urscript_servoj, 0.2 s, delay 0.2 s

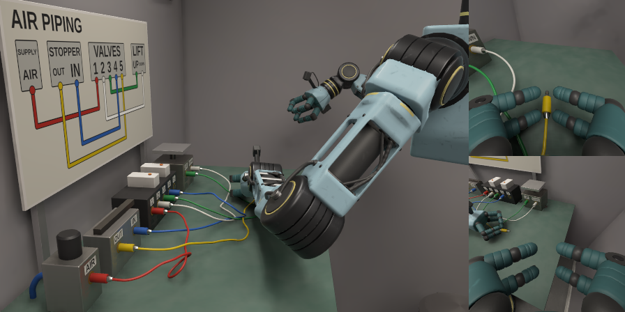R joints 26 33 -5 103 71 -78 57, 570 -191 173, 49 66 -57, 80 -60 0, 22, tips 19 -19 109, 19 19 109, -19 19 109, -19 -19 109. L joints 19 43 -49 108 36 -21 96, 523 58 21, 65 -64 -41, -70 -71 0, 14, tips 19 15 109, 19 -15 109, -19 -15 109, -19 15 109. Torso joints 706. Base. Camera -128 888 380, 63 -73 -25, -76 -65 0
servoj([0.4582, 0.5684, -0.0920, 1.7986, 1.2435, -1.3602, 0.9934]) # right
rq_move(205) # right
set_thumb([0.019, -0.019, 0.109]) # right
set_index([0.019, 0.019, 0.109]) # right
set_middle([-0.019, 0.019, 0.109]) # right
set_ring([-0.019, -0.019, 0.109]) # right
servoj([0.3274, 0.7519, -0.8478, 1.8801, 0.6315, -0.3699, 1.6817]) # left
rq_move(223) # left
set_thumb([0.019, 0.015, 0.109]) # left
set_index([0.019, -0.015, 0.109]) # left
set_middle([-0.019, -0.015, 0.109]) # left
set_ring([-0.019, 0.015, 0.109]) # left
set_torso([0.706])
set_base([0.000, 0.000, 0.0000])

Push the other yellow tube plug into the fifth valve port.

servoj([0.4584, 0.5681, -0.0924, 1.7977, 1.2433, -1.3600, 0.9930]) # right
rq_move(206) # right
set_middle([-0.019, 0.020, 0.109]) # right
servoj([0.3776, 0.7784, -0.9066, 1.8528, 0.7066, -0.3269, 1.6391]) # left
set_index([0.019, -0.015, 0.108]) # left
